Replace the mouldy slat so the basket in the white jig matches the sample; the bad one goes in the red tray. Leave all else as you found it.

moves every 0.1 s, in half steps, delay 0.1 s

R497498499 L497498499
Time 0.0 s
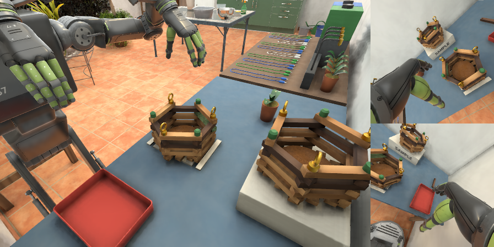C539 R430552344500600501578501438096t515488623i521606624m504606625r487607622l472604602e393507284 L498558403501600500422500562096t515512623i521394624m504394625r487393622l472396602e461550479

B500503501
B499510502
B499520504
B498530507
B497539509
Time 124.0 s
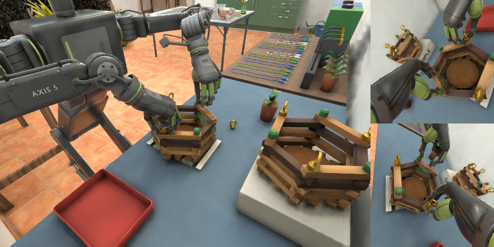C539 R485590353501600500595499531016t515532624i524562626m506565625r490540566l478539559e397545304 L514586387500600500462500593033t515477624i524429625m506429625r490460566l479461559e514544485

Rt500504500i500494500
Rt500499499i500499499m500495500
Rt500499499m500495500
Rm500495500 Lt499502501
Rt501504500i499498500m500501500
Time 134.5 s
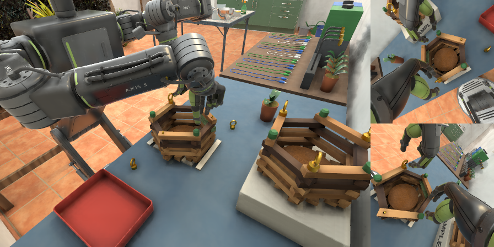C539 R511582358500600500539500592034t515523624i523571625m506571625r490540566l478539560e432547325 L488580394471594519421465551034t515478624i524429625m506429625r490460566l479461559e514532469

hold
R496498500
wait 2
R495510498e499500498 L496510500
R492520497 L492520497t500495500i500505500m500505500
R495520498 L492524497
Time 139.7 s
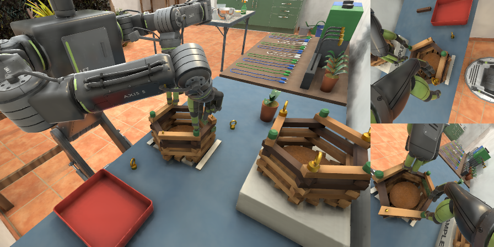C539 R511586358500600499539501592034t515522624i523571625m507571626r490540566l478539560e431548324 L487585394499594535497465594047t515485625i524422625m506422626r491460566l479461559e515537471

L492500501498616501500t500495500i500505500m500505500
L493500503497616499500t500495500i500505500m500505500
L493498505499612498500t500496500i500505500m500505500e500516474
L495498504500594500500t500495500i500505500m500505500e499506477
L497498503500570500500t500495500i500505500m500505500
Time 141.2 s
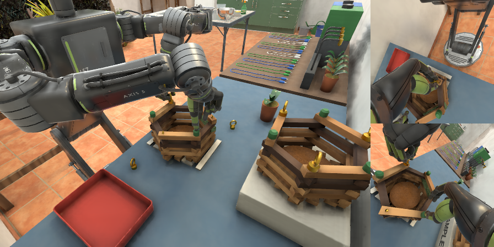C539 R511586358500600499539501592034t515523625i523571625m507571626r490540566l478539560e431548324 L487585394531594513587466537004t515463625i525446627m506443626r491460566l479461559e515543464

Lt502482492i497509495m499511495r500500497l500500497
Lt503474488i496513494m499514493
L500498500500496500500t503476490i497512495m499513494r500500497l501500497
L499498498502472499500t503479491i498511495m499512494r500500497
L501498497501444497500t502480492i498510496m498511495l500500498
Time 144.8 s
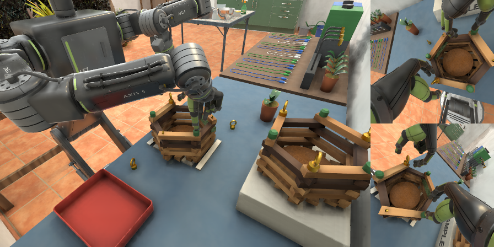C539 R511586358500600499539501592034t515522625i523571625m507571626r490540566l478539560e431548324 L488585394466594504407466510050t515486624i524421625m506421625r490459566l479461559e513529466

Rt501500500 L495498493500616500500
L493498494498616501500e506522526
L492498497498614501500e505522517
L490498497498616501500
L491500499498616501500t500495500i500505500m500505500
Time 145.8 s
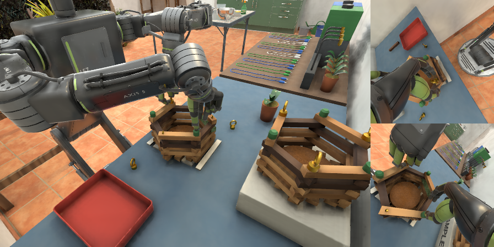C539 R511586358500600499539501592034t515522624i523571625m507571626r490540566l478539560e431548324 L487585394523594526563466570036t515480624i524429625m506428625r490459566l479461560e515542466

L497498503500570500500t499496500i500505500m500505500e500506483
L499500503500538500500t499496500i500505500m500505500
Lt500496500i500505500m500505500
Lt500496500i500505500m500505500
L498498501t500495500i500505500m500505500
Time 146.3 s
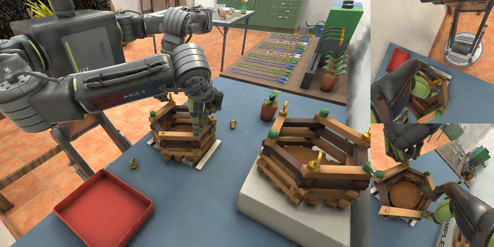C539 R511586358500600499539501592034t515522624i523571625m507571626r490540566l478539560e431548324 L487585394531594513587466537022t515474624i524436626m506436625r490459566l479461560e515543464

Rt502500501 Lt500495500i500506500m500505500
Lt500495500i500506500m500505500
Lt500495500i500506500m500505500
Lt500495500i500506500m500505500
Lt500495500i500506500m501500500
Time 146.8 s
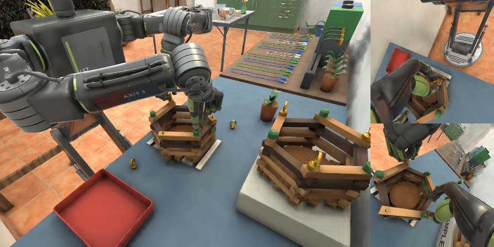C539 R511586358500600499539501592034t515523625i523571625m507571626r490540566l478539560e431548324 L487585394531594513586466537007t515466624i524445626m506443626r490459566l479461560e515543464

Lt500495500i499501499m500499499
Lt500497499i499504499m500503499
Lt501491497i498507497m499507498r500500498l500499498
Lt501489495i498510496m500508497r500500497l501500497
Lt501488496r500500497l501499497
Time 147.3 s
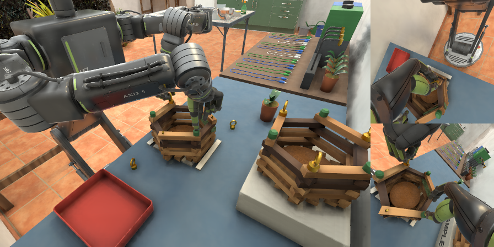C539 R511586358500600499539501592033t515523625i523571625m507571626r490540566l478539560e431548324 L487585394531594513586466537002t515463624i524447626m506445625r490459564l479461558e515543464

L502498499500486500500t502485494i497509496m500508496r500500497l501499497
L502498499499460498500t502484494i497510496m499508496r500500497
L503498497501430497500r500500497l500500498
Rt501499500 L507498495502404499500r500500497l500500498
L509498496502388499500l500500498e499474530
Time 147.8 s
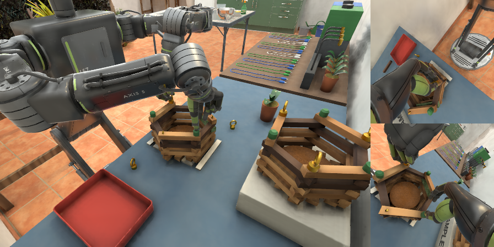C539 R511586358500600499539501592033t515523624i523571625m507571626r490540566l478539560e431548324 L487585394521594527559466573002t515463624i524448626m507445625r490459559l479460554e515541467

L510498498501382497500r500499497l500499498
L511498500501382497500
Rt502498501 L510498504500382500500
L511498506502382499500m499509496r499499499l500499499
L509498507502382499500
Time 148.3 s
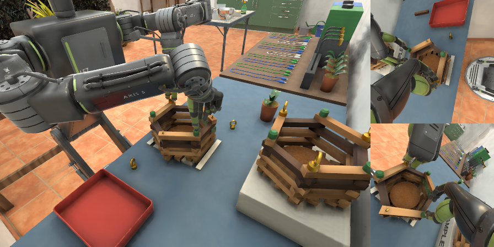C539 R511586357500600499539501592033t515523624i523571625m507571626r490540566l478539560e431548324 L488585393485594531461466586002t515463624i524447626m507444625r490458557l478459552e514535471

L508498510503382497500e493468483
L506498510504382498500e492468475
L503498512502384499500e492476471
L501498513502384499500e492478469
L500498511502396499500t501486495i498508497m499508496r500499499
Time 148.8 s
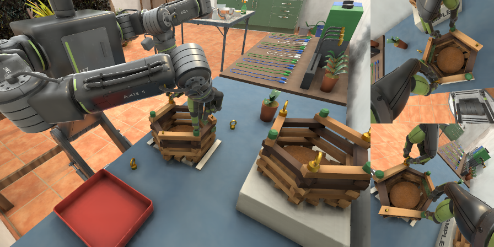C539 R511586358500600499539501592034t515523624i523571625m507571626r490540566l478539560e431548324 L488585394466594500406466503002t516463624i524448626m507445625r490458556l478458551e512528465

L499498509502416499500t501484494m499509496
L499498507503446501500t501491497i499504498m499504498
L500498504503476501500t500499500i500499500m500499500r500501500
Lt500502500i500497500m500497500
L499498503t500503500i500495500m500495500
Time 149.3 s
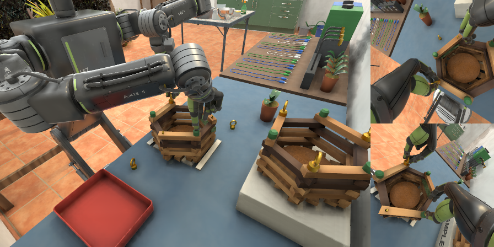C539 R511586358500600499539501592034t515522624i523571625m507571626r490540566l478539560e431548324 L488585395469594487414466463005t516466625i525447625m507444625r490458556l478458551e511526461

Lt500509499i500486500m500489500r500501502l500501501
Lt500523499i500478500m500479500r500501503l501502505
Lt500518500i500479500m500482500r500501507l500501503
Lt499510500i499487500l501502503
Lr500500504l501502503
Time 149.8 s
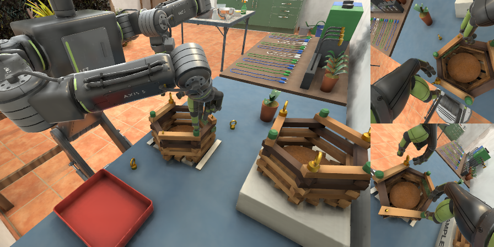C539 R511586358500600499539501592034t515522625i523571625m507571626r490540566l478539560e431548324 L488585395468594487414466463049t515486624i524422625m506422625r490460562l478460555e512526461

Lr500500502
Rt501499500 Lr500500502l500500502
Lr500500502
L497498499500514500500l500500501
L497498497500540500500l500500501
L498500494498570501500
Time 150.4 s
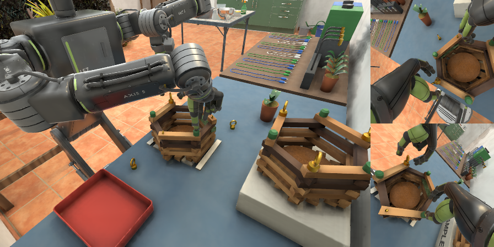C539 R511586358500600499539501592034t515522624i523571625m507571626r490540566l478539560e431548324 L488585395467594490411466471050t515486624i524421625m506421625r490460566l478461559e512527462

L500500494498596501500e507514527
Rt501499501 L497498493498612501500
L495498493500616500500
L493498494500616500500e506520526
L493498494498616501500e505518522
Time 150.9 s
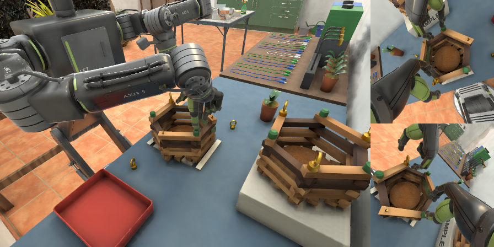C539 R511586358500600499539501592034t515522624i523571625m507571626r490540566l478539560e431548324 L488585394473594521425465557050t515486624i524421625m506421625r490460566l478461559e514532469

L492498497498616501500e506522519
L491498499498616501500
L492500501498616501500t500495500i500505500m500505500
L492498501498616501500
L492498501500616500500t500495500i500505500m500505500
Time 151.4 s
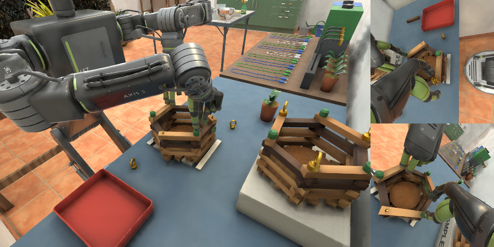C539 R511586358500600499539501592034t515522624i523571625m507571626r490540566l478539560e431548324 L488585394506594534517466592045t515484624i524424625m506424625r490460566l478461559e515539470

L493498503499616498500t500496500i500505500m500504500e501516476
L495498504498604501500t500496500i500505500m500504500e500510478
Rt501500500 L497498503498582501500i500505500m500504500
L497500503500554500500t500496500i500505500m500504500
L499500503500524500500t500496500i500505500m500504500
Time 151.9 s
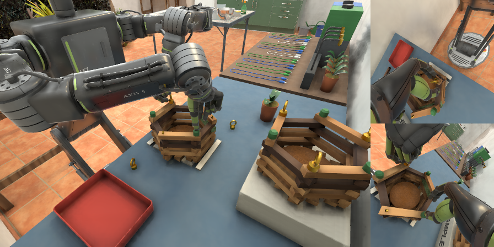C539 R511586358500600499539501592034t515522624i523571625m507571626r490540566l478539560e431548324 L487585394531594515584466542032t515478624i524431625m506431625r490460566l478461559e515542464

L498498501t500496500i500505500m500504500
Lt500496500i500505500m500504500
Lt500496500i500505500m500504500
Rt501500501 Lt500496500i500505500m500504500
Lt500496500i500506500m500504500
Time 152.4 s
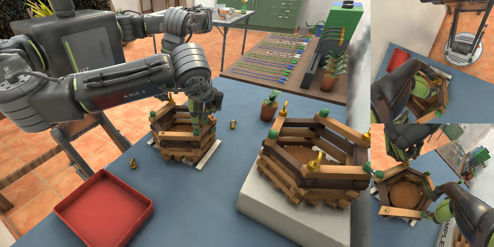C539 R511586358500600499539501592034t515522624i523571625m507571626r490540566l478539560e431548324 L487585394531594513587466537019t515472624i524439626m506437625r490460566l478461559e515543464

Lt500496500i500506500m500505500
Lt500496500i500506500m500505500
Lt500496500i500505500m500505500
Lt500496500i500501499m499500500
Lt500496500m500499500
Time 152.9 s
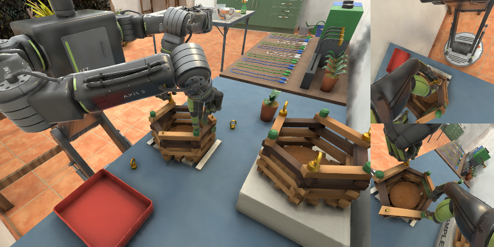C539 R511586358500600499539501592033t515523625i523571625m507571626r490540566l478539560e431548324 L487585394531594513587466537006t515466624i524446626m506443626r490460566l478461559e515543464

Lt500495500
L502500499502486499500t500495500
L501500497502460499500t500498499i499503499m500502499
L501498497500430500500t501492497i498506498m499506497r500500498l501499499
Rt502499500 L503498497500404500500t502486494i498508497m499509496r500500497l501499497
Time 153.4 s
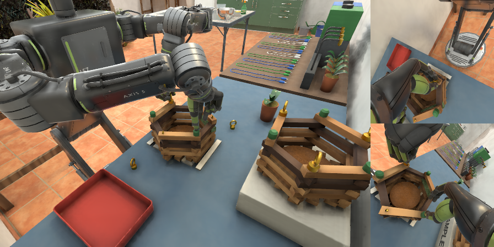C539 R511586358500600499539501592034t515523625i523571625m507571626r490540566l478539560e431548324 L487585394528594520577466554004t515463625i524446625m507441626r490460566l478461559e515542466

L505498496500388500500t502488496i499505498r500500497e499474529
L507498497499384498500t502487496i499506498r500500497l501500498
L508498499501384497500t502486495i498507498m500509497r500500497l501500498
L507498501502384499500t502485494i498508497m500509496l500500498
L508498503502384499500m499509496r500500497l500500498
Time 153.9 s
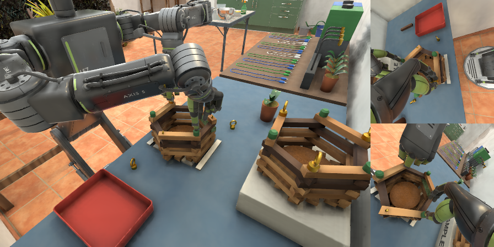C539 R511586358500600499539501592034t515523624i523571625m507571626r490540566l478539560e431548324 L487585394496594534491466593002t515461624i524446625m507442625r490460561l479460555e514535471

L507500506502384499500l500500498e494470490
L505498507502384499500i498507497r500499497l500499498e492468481
L506498509502382499500e492472475
Rt501498501 L504498509502384499500e492476469
L502498510502384499500t501485494r500499499l500499499e490478465
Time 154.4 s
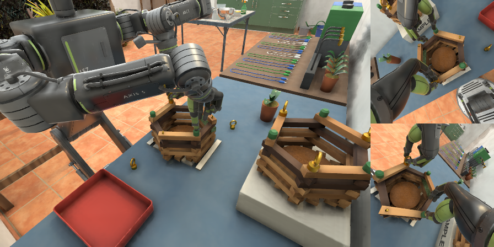C539 R511586357500600499539501592034t515523624i523571625m507571626r490540566l478539560e431548324 L488585394468594511412466534002t516462624i523447625m506443625r490459557l478459552e513528467

L501498508502396499500
L499498507503416501500t500487495i500505498m500506497l500499499
L500498504503446501500t500493498i500502499m500503499
L500498504502476499500t500499500i499500500m500499500l500501501
L499498503500494500500t500501500i500497500m500497500l500501501
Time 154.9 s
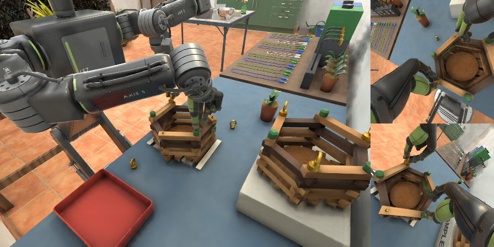C539 R511586358500600499539501592034t515523624i523571625m507571626r490540566l478539560e431548324 L488585394469594487413466464003t515463624i523448625m506443625r490458557l478458551e511526461

Lt500503499i500495500m500495500
L500498500t500509499i500487500m500489500r500501502l500500502
Lt500524499i500477501m500480500r500503503l501502503
Lt500520500i500480501r500501506l501501505
Lt500511500i501488500m500491500r500500504l501501504
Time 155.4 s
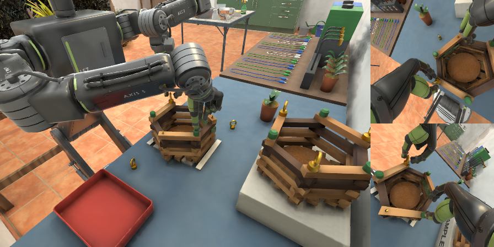C539 R511586358500600499539501592034t515522625i523571625m507571626r490540566l478539560e431548324 L488585395469594487414466463037t515480624i523428625m506426625r490460559l478460554e511526461

Lr500500503l500500504
Lr500500502l500500502
Lr500500502l500500502
Lr500500502
L497498499500514500500
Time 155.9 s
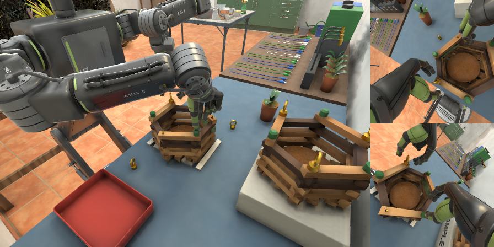C539 R511586358500600499539501592034t515522625i523571625m507571626r490540566l478539560e431548324 L488585395468594487414466463049t515486624i524421625m506421625r490460565l478461559e511526461

L499498498500540500500r500500501
L500500496500570500500
Rt502499500 L500500494500596500500e507512527
L495500493498612501500
L495498493498616501500
